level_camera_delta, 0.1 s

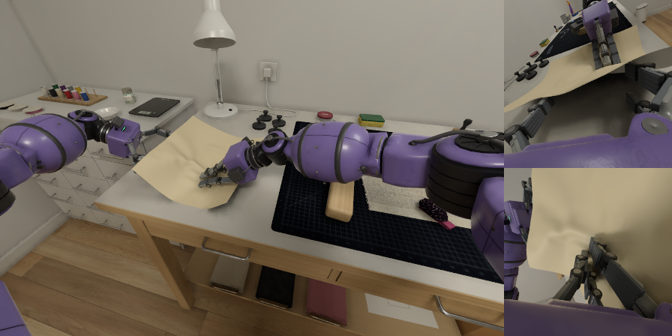R -138 412 471, -83 53 17, 52 85 -10, 2. L -260 370 537, 93 38 -1, -8 17 -98, 128. Camera 429, 0 63 78, 100 0 0

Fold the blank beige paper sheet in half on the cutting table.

R500504499500500500504 L500500500500500500501
